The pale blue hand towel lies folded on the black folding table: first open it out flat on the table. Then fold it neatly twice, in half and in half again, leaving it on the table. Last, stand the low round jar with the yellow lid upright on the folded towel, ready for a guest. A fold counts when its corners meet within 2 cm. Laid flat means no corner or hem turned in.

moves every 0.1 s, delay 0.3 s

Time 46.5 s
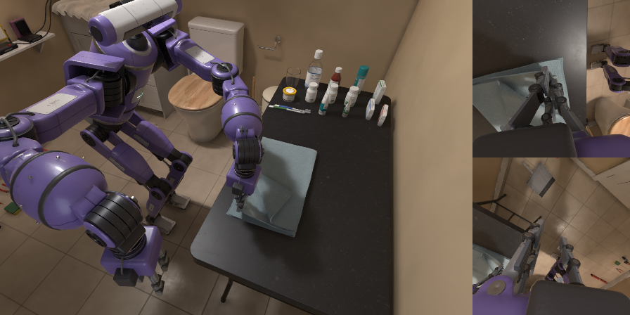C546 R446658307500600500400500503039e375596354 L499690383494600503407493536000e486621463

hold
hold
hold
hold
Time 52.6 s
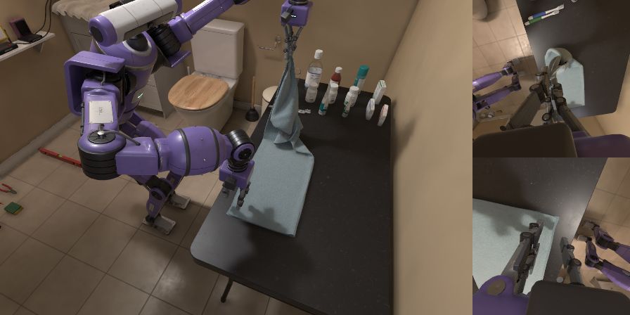C546 R493689385494600502407493536042e420608357 L546611493499600500593500462000e499576558

hold
hold
R503516495500500500495
R505531491e508510502
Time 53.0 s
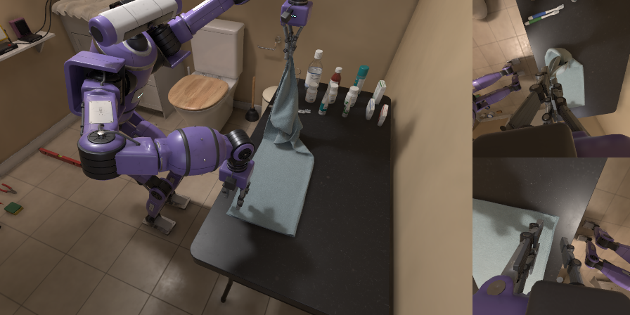C546 R493689385494600502407493536042e420608356 L546611493499600500593500462000e499576558

R503527494 L501500500
R502513498
R500507500
R500506500500500500493
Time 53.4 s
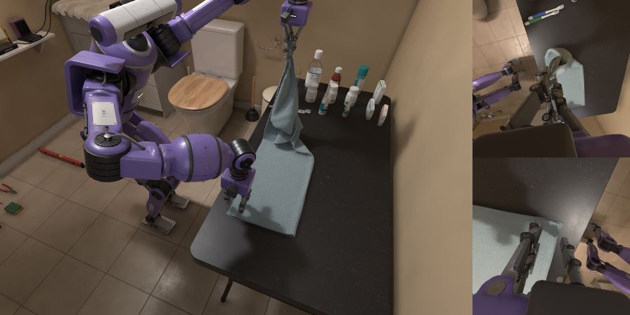C546 R495697383493600502407493536041e421611357 L546611493500600500593500462000e499576558

R502505499
R504502499500500500491
R504501499
R503501499500500500491
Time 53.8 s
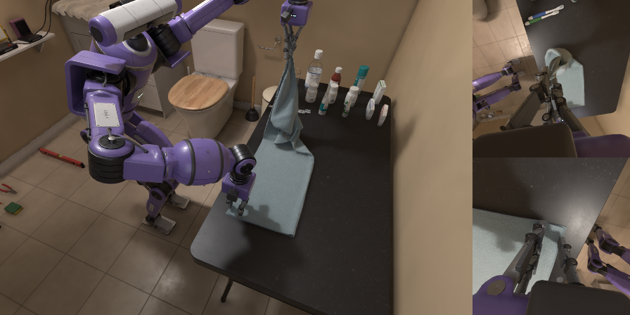C546 R495700383493600503407493536030e423613357 L546611493500600500593500462000e499576558

R504501499
R504502499500500500493
R504502498
R504502498500500500495
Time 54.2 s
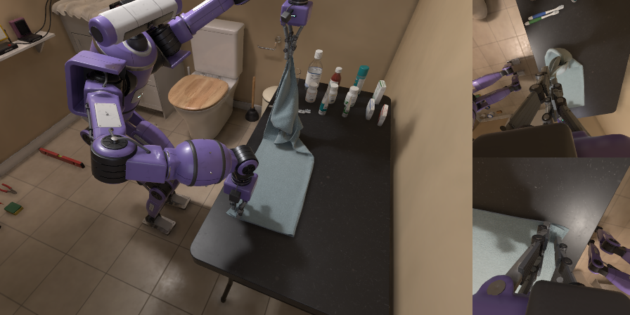C546 R497701382493600503407493536015e424613358 L546611493500600500593500462000e499576558

R504502498
R503503499
R502502499
hold
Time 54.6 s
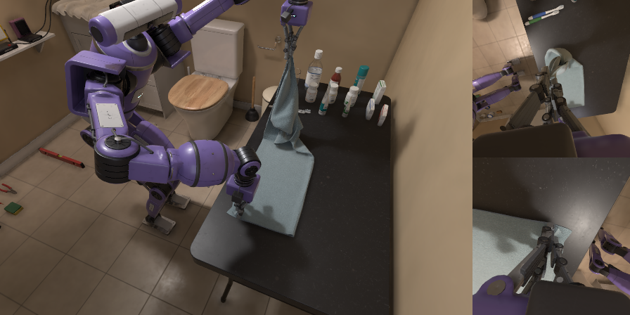C546 R499701382493600503407493536001e425614358 L546611493500600500593500462000e499576558

hold
R500500500
R500490501
R501480502
R501474502
